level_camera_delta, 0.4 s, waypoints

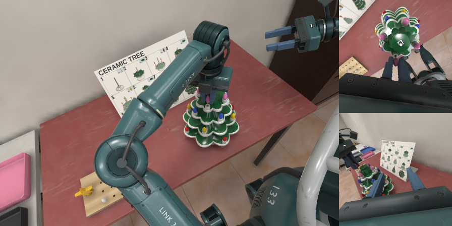R 274 406 528, -95 26 20, 20 0 98, 56. L 52 451 346, 0 100 0, 93 0 -38, 14. Base. Camera 1518, -12 82 56, 99 15 0

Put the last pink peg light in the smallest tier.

R500500500 L500508498500500500496 B499500500
